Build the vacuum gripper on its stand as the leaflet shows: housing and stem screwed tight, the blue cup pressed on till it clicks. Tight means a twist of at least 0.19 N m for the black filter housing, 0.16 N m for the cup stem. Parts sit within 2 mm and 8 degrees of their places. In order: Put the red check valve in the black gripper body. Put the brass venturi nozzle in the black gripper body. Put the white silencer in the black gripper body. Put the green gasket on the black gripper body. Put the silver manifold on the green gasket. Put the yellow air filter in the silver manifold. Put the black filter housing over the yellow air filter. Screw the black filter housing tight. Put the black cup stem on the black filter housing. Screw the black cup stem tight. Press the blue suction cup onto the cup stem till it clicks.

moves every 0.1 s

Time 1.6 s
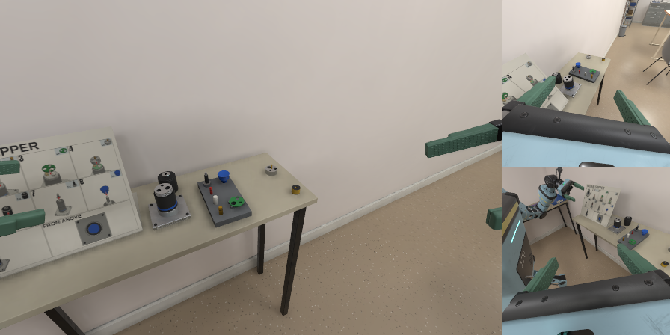C534 R557538308409540512511495599110e645538238 L418553321558536573571522433110e364584226 E491534

R501480500e501482500 L500480499e501475495
R501480500e501483500 L500480499e502475495
R500480499501500500500e501484501 L500480500e502475495
R500480499e501485502 L500479500e502474495
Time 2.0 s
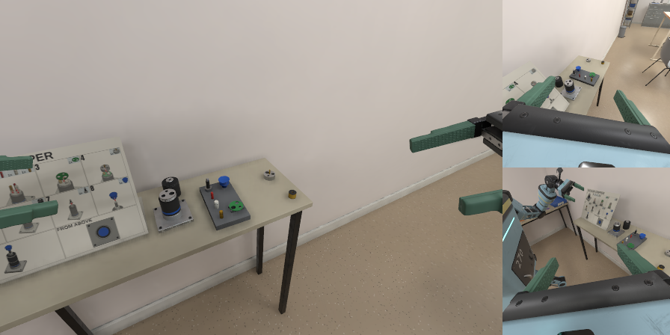C534 R556541313409540512510494599110e645543244 L417556325557536573571522433110e364586229 E491534

R500480500500500500500e500487503 L500480500e502474494
R500483501499500500500e499490505 L500484500e503476493
R500488502e499494505 L500490501499500500500e504478493
R499494503499500499500e498498505 L499496502e504483493
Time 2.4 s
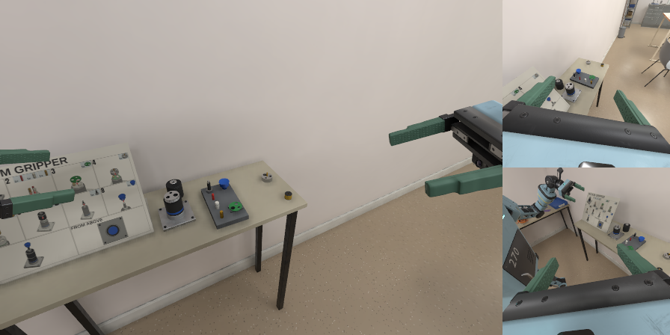C534 R557543320409540512510495599110e645547251 L418558333558536573571522433110e365584233 E491534

R499501503498500499500e498502505 L499503502498500500500e502491496
Le500497499
R500501501
L500495499
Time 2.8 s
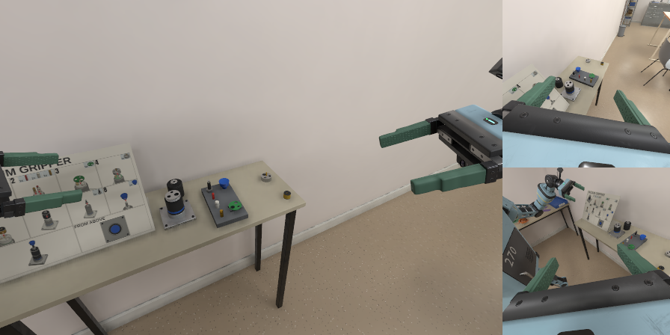C534 R557546323409541511510497599110e645550255 L418561336558538572571520432110e367584235 E491534

hold
hold
R500499500 B501498500
B504496501
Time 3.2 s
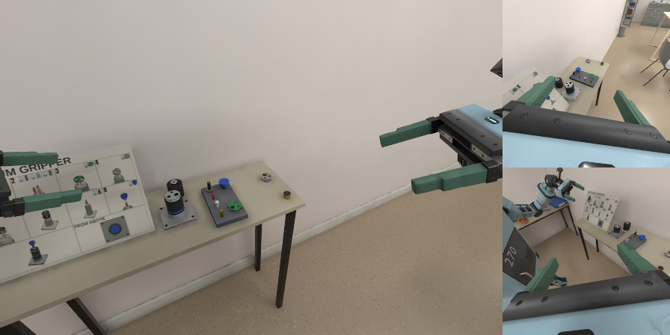C534 R558546323409541511510496599110e646550255 L419561336558538572571520432110e367584235 E491534

B508492502
B511488503
B514485503
B518482504
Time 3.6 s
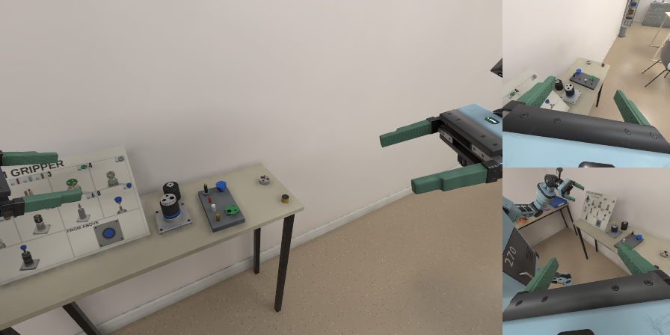C533 R557545327409541511510496599110e644549258 L418560339558538572571521433110e366583237 E491534

B521479505
B523476506
B525473506
B528471506
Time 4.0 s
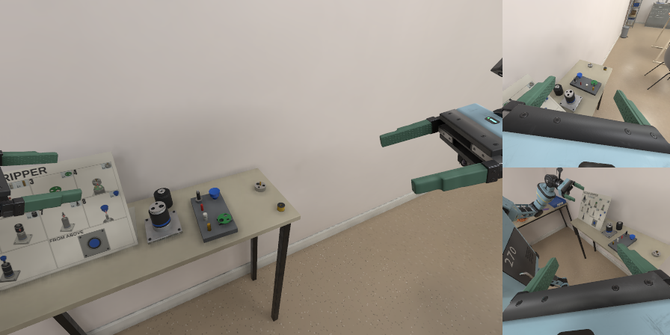C535 R557549329409541509508496600110e646553261 L418564338556538574572521434110e368587234 E491534

B530469507
B532467508
B534465508
B535463508
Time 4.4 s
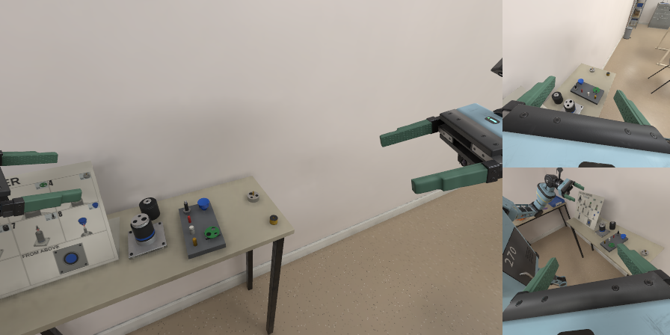C534 R557546328409541510510496599110e644549258 L418561339558538573571521433110e365583236 E491534

B536462509
B537462509
B538461509
L499500501 B538461509
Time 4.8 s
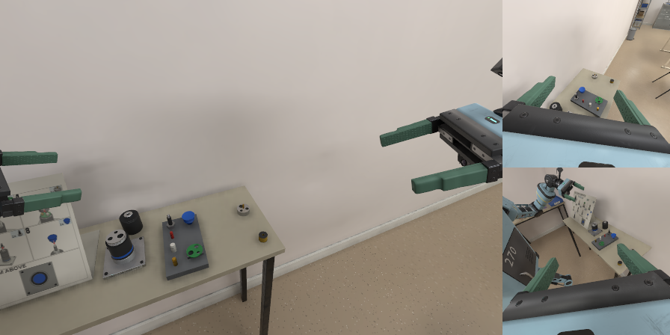C534 R556544328409541511510496599110e643547258 L417559340558538572571521433110e364581237 E491534

B538461509
B537461508
B536462508
B535463509
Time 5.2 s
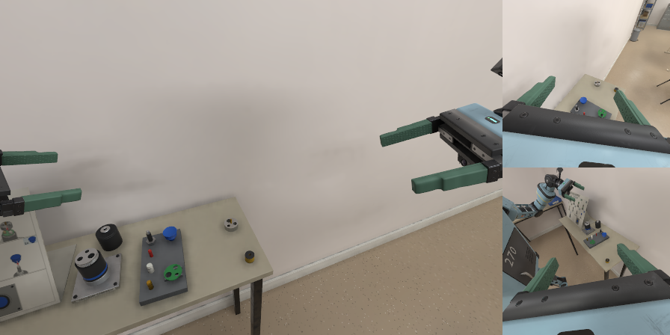C534 R557547330409541511510496599110e644551260 L418562342558538572571521433110e365585239 E491534

B534465509
B533466508
B531468507
B529470507
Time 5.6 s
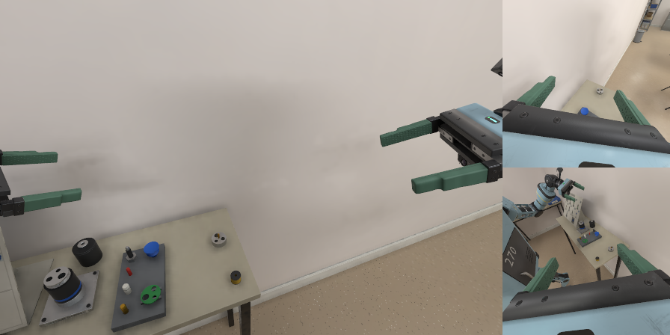C534 R557544329409541510509496600110e644548260 L418559339557538573572521433110e366582236 E491534

B527472506
B524475505
B521478505
B518481505
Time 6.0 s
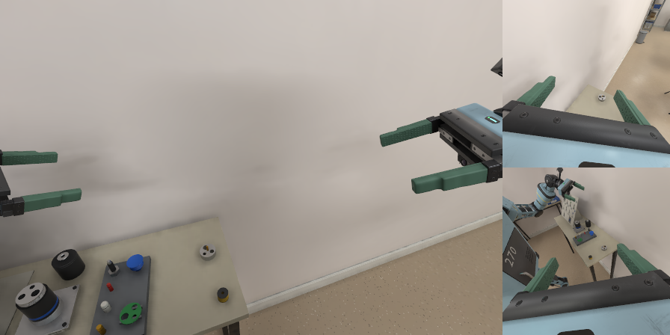C534 R554546328409541510509496600110e642549260 L415561338557538573572521433110e364583236 E491534

B516484504
B513487503
B509490502
B505494501
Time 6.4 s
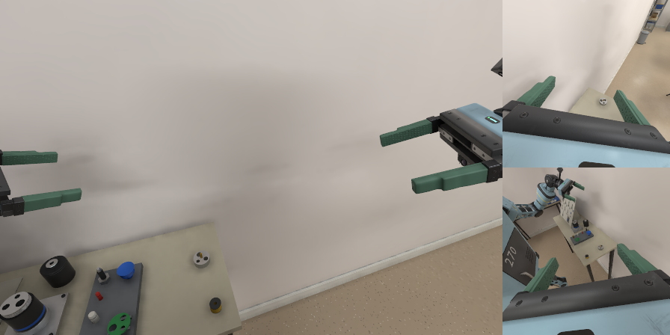C534 R553547327409541511510496599110e641550259 L414562340558538572571521432110e362584238 E491534

hold
hold
hold
hold
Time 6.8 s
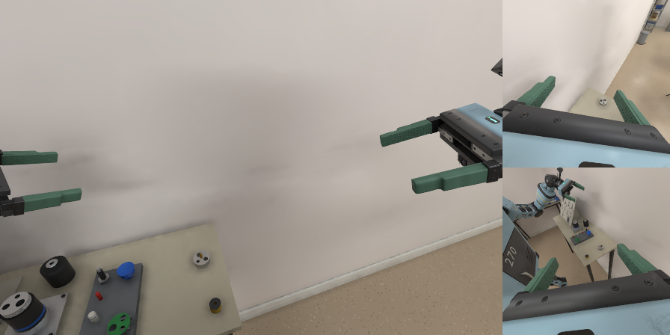C534 R553547327409541511510496599110e641550259 L414562340558538572571521432110e362584239 E491534

hold
hold
hold
hold
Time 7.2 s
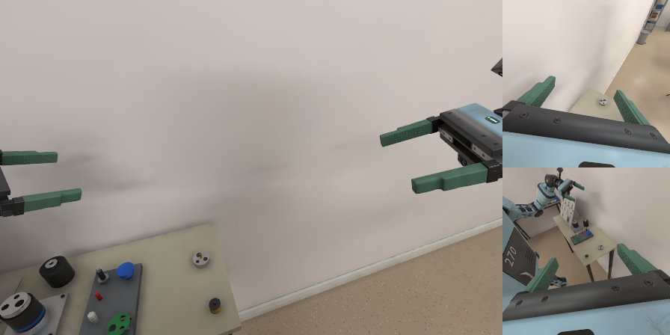C534 R553547327409541511510496599110e641550259 L414562340558538572571521432110e362584239 E491534

E506506
E524523
E544542
E553550
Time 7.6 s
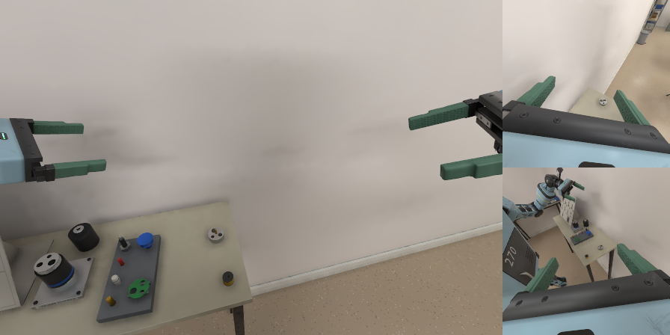C538 R562543324410541518518496598110e644547250 L424558347563538568566521427110e365581250 E498540

E541539
hold
hold
hold
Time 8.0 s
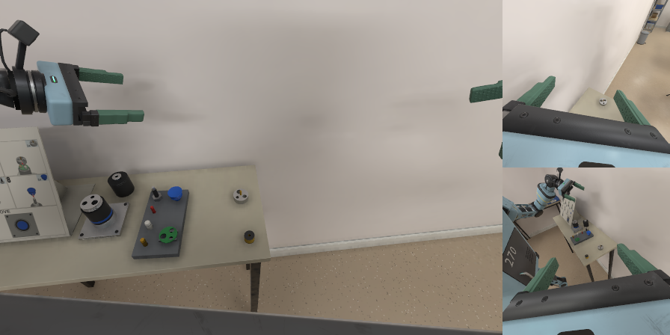C546 R573544312414541532533496594110e643548226 L441559357573538557553521418110e367582271 E504546

hold
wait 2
L498502499499499501460
L496506497498496502460
L493517495495492504460
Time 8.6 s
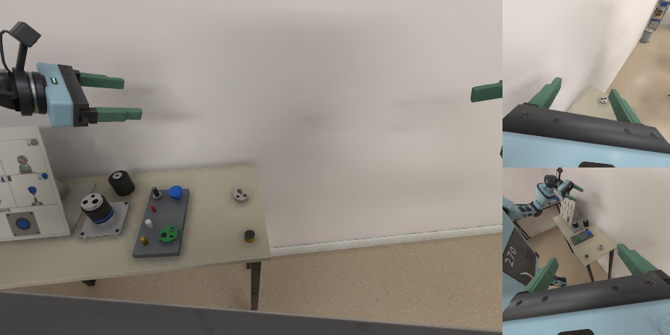C546 R573544312414541532533496594110e643548225 L440561356570540559556520419081e367581270 E504546

L490529493493489505471
L488542492489484507500
L487552491485479508500
L486556490483476508500
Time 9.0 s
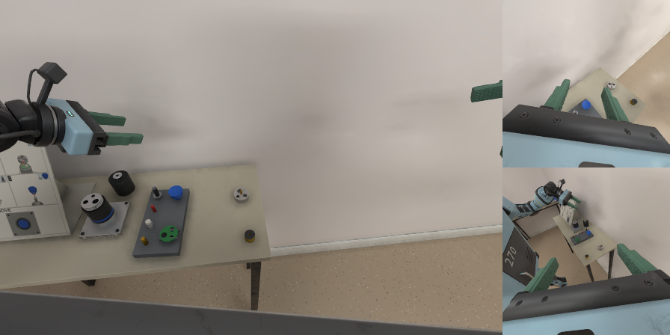C546 R574544312414541532533496594110e643548226 L435581353548558565574513434060e363579263 E504546

L486558490481474507500
L487557491480473506500
L489557491480473504500
L490556492481473503500
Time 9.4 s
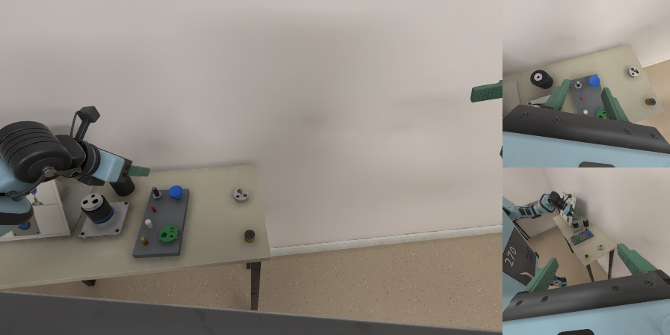C546 R573544312415541532533496594110e643548225 L429605349518579559594505465060e366586265 E504546

L492555492482475501500
L494547494485479500500
L496538495488484500500
L498525497493490500500
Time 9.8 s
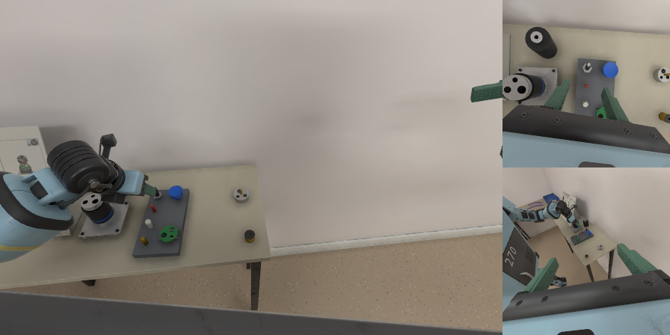C546 R573544312415541532533496594110e643548225 L427624347503590544600501492060e374595268 E504546

L500515499496494499500
L500507499
hold
L500500500
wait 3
L500500500
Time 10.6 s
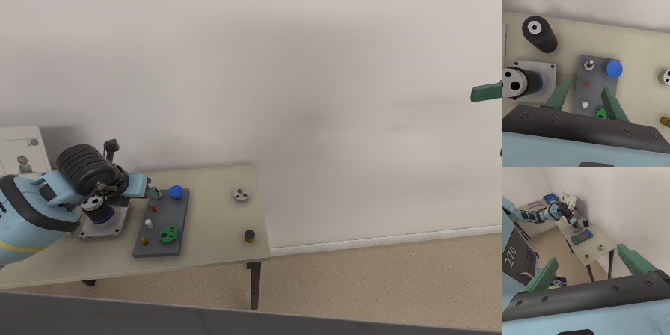C546 R573544312414541532533496594110e643548225 L427627347502591542600500496060e375596268 E504546

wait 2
L500504500500500500467
L500508500
L502514501
L503519503
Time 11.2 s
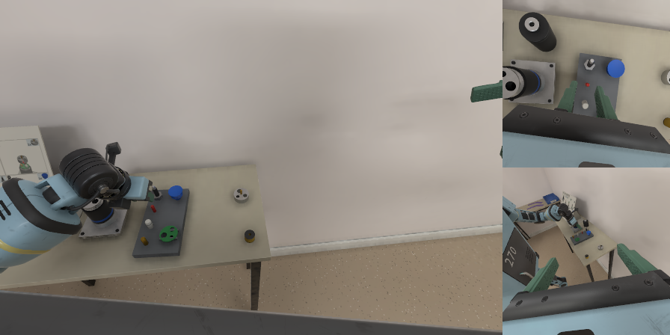C546 R573544312414541532533496594110e643548225 L427630347502591542600500496027e376597267 E504546

L504522504499499500500
L503522503
L503518502
L501513500
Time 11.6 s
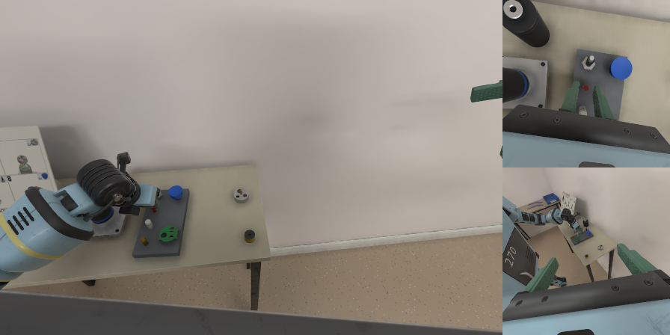C546 R573544312414541532533496594110e643548225 L429639348502591541600500497027e378601267 E504546

L500509500
L500507500
L500504500
hold
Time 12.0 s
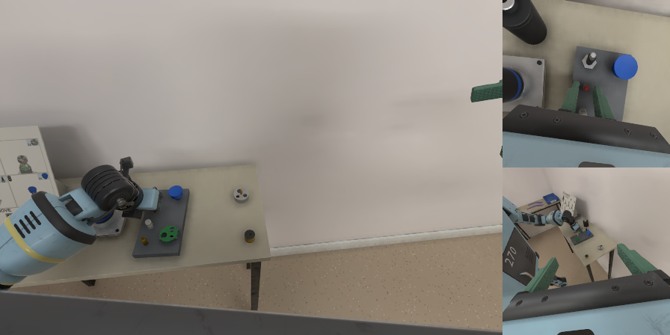C546 R574544312414541532533496594110e643548225 L429642348502591541600500497027e379602266 E504546

hold
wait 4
L500500500500500500473
hold
hold
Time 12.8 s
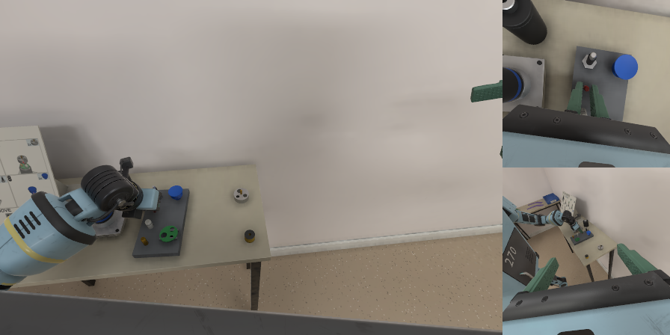C546 R573544312414541532533496594110e643548225 L429642348502591541600500497008e379602266 E504546

hold
hold
hold
L500497500
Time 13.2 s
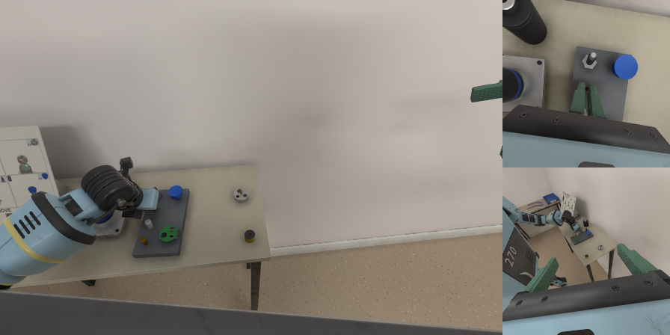C546 R573544312414541532533496594110e643548225 L429642348502591541600500497007e379602266 E504546

L500493500
L500487500
L500481500
L496474500500498500500
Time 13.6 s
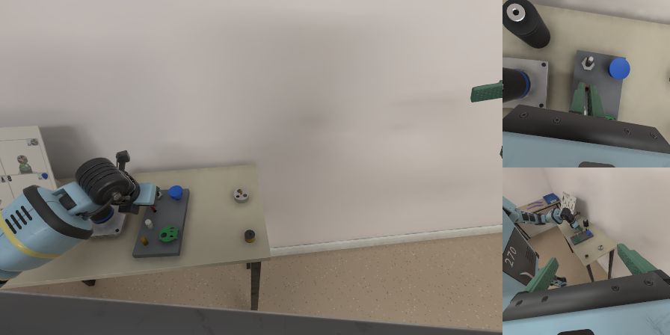C546 R574544312414541532533496594110e643548225 L429635348502591542600500497007e378600267 E504546

L489467500500496500500
L478463500500494500500
L466464499499492500500
L456469498499491500500
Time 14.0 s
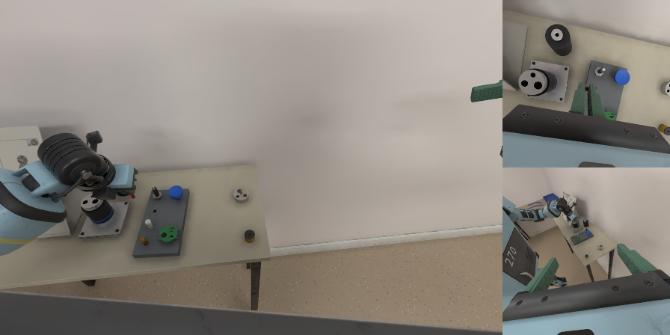C546 R573544312414541532533496594110e643548225 L417620348498591541600500507007e373593268 E504546

L450477498500491500500e478479484
L451486498500492500500e480481481
L457493498500494500500e483483482
L467496499500496500500e488487486
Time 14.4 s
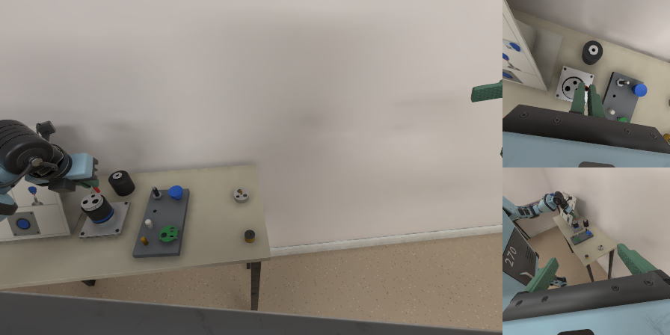C546 R574544312414541532533496594110e643548225 L398615347494591541599499517007e364585261 E504546

L479500499500497500500
L488500499
hold
hold
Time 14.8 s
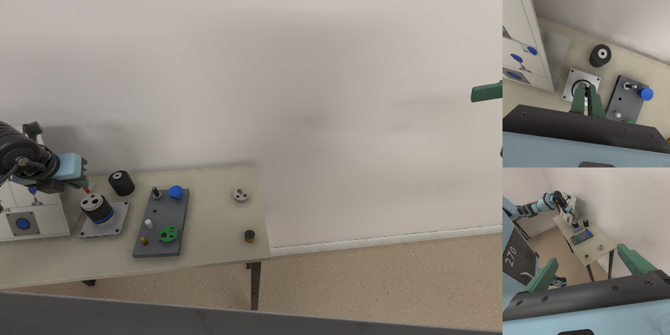C546 R574544312414541532533496594110e643548225 L393615347493591541598499519007e362582258 E504546

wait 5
L500501500
L500504501
L500506501
L500506500
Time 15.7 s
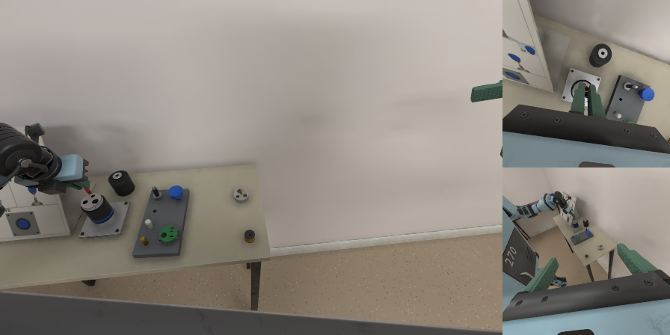C546 R573544312414541532533496594110e643548225 L394616347493591541598499519007e362583258 E504546

L500505500
L500506501
L500506501
L500506500
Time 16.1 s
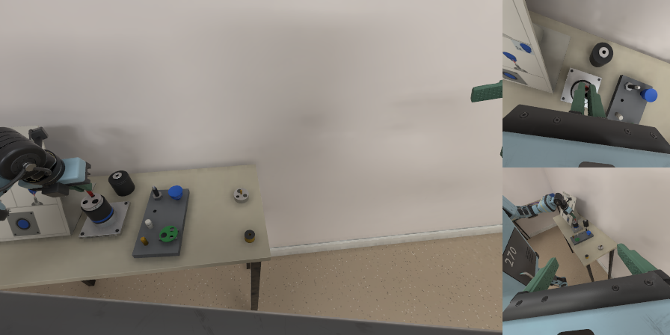C546 R573544312414541532533496594110e643548225 L394618348493591541598499519007e363584258 E504546

L500506500
L500506500
L500506499499500500500
L500506499
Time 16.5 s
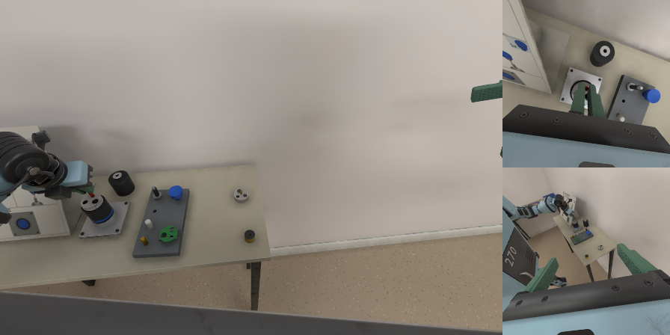C546 R573544312414541532533496594110e643548225 L394621348493591541598499519007e363585257 E504546

L500506499
L500506499
L500506499
L500506499
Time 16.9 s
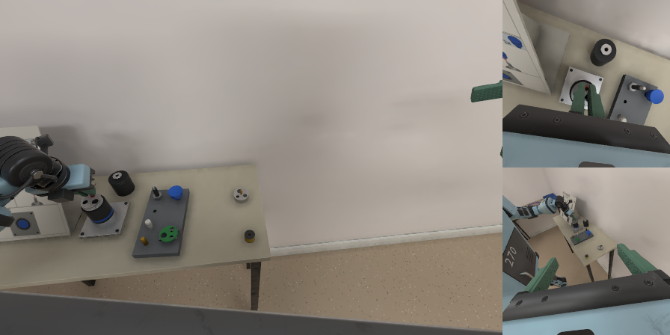C546 R573544312414541532533496594110e643548225 L394623348493591541598499519007e363585257 E504546

L500506499
L500505499
L500504499
hold
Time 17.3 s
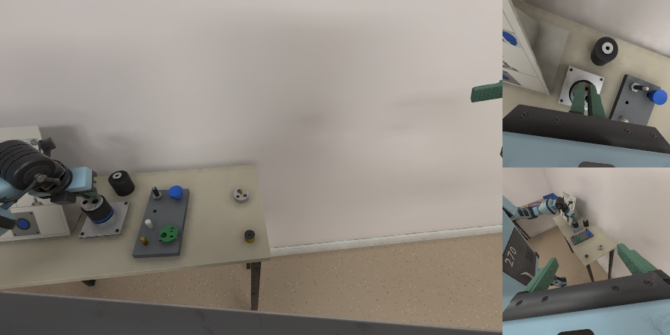C546 R573544312414541532533496594110e643548225 L394625348493591541598499519007e363586257 E504546

hold
L500502499500500500523
hold
hold
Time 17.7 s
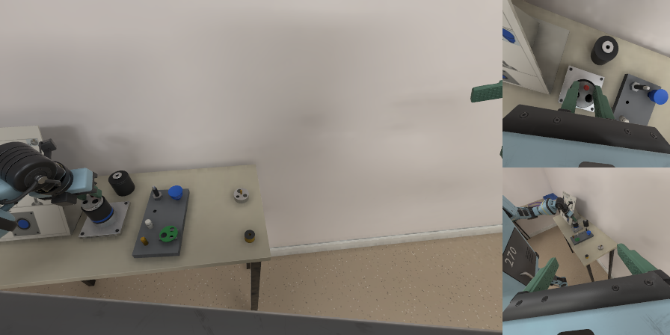C546 R574544312414541532533496594110e643548225 L394626347493591541598499519030e363586256 E504546

hold
L499498501
L500494501
L501490500
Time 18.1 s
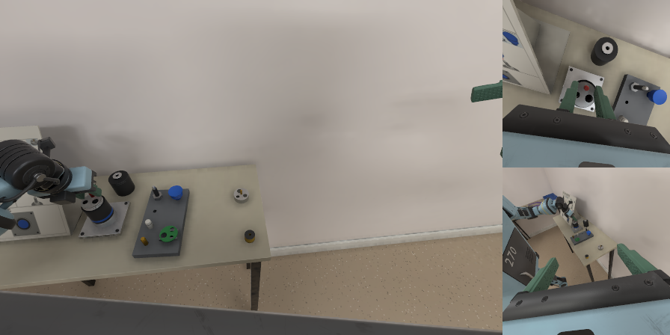C546 R573544312414541532533496594110e643548225 L394624347493591541598499519030e363586257 E504546

L502485499500501500500
L507483496499502500500
L517486489499503500500
L529494482499504500500
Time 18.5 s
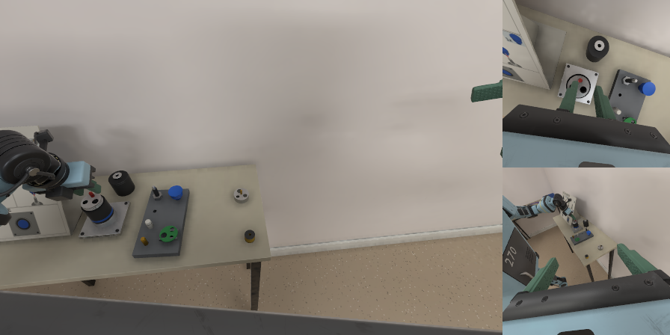C546 R574544312414541532533496594110e643548225 L399618344494591540599500516030e363584257 E504546

L537503477499506500500
L541510474499507499500
L541515474499507499500
L539519475499507500500
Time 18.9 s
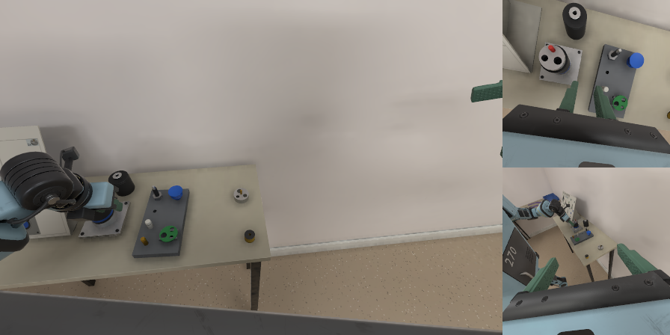C546 R573544312414541532533496594110e643548225 L415623333498592540600500506030e364588256 E504546

L537520476500507500500
L533521479500506500500
L526520483499505499500
L518517488499504499500
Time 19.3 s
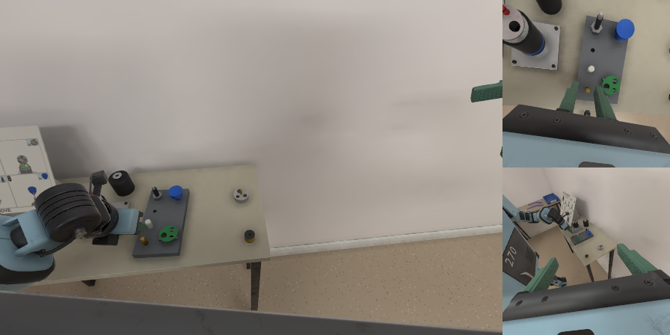C546 R573544312414541532533496594110e643548225 L428631325502592539600499498030e368595255 E504546

L510513493
L505509497500501500500
hold
hold
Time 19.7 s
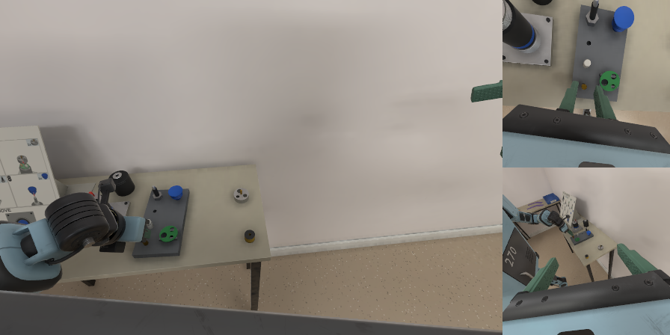C546 R573544312414541532533496594110e643548225 L430634323502592539600499496030e369597254 E504546

hold
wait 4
L500505500
L499510500
L499513501
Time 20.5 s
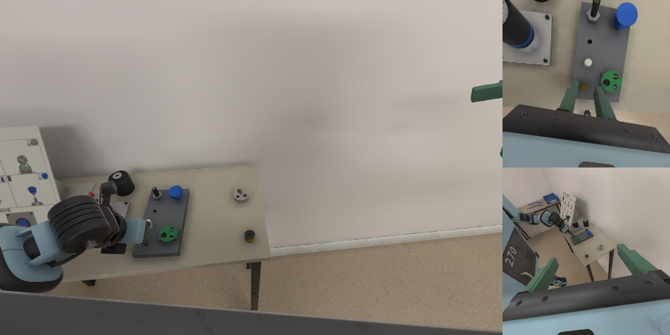C546 R573544312414541532533496594110e643548225 L430637323502592539600499496030e370597253 E504546

L499514501500500501500
L499513500
L500509500
L500505500
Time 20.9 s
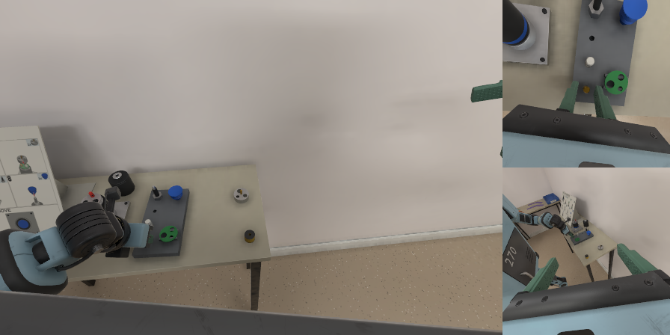C546 R573544312414541532533496594110e643548225 L429642324501592539600500496030e370599252 E504546

hold
hold
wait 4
L500500500500500500470
hold
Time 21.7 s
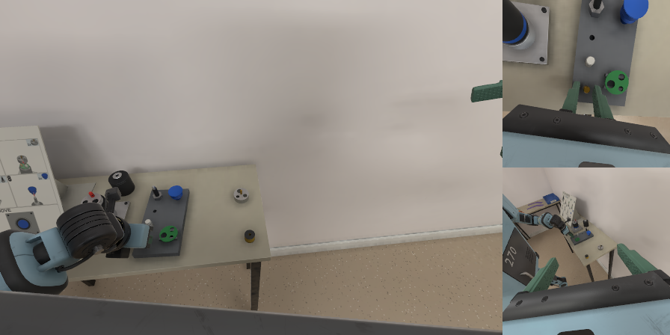C546 R573544312414541532533496594110e643548225 L429642324501592539600500496018e370599252 E504546

hold
hold
hold
hold
L500497500
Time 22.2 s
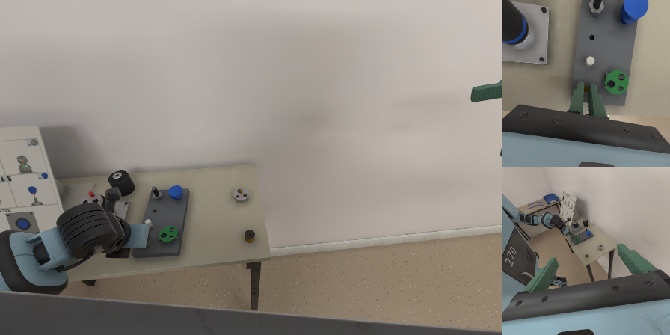C546 R573544312414541532533496594110e643548225 L429642324501592539600500496011e370599252 E504546

L500493500
L500488500
L500484500
L497478502
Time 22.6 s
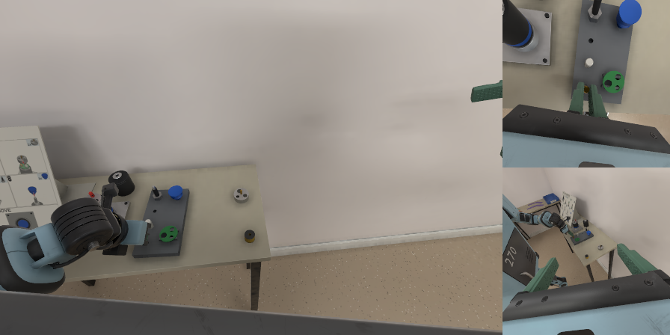C546 R573544312414541532533496594110e643548225 L429637324501592539600500496011e370598253 E504546

L492471504500498500500
L484467508500497500500
L475465513500497500500
L466467517500496500500
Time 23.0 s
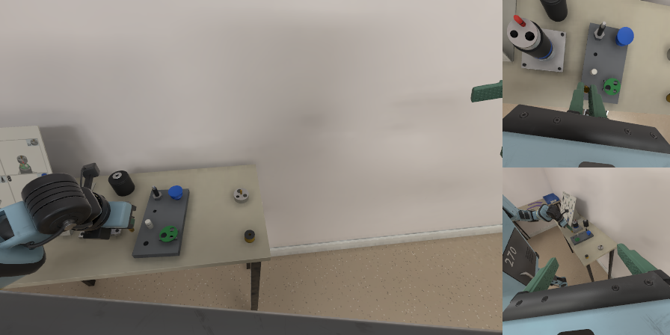C546 R573544312414541532533496594110e643548225 L423624327500592539600500500011e366591256 E504546

L460471519500495499500
L456477521500495499500
L454481522500496500500
L456487521500496501500
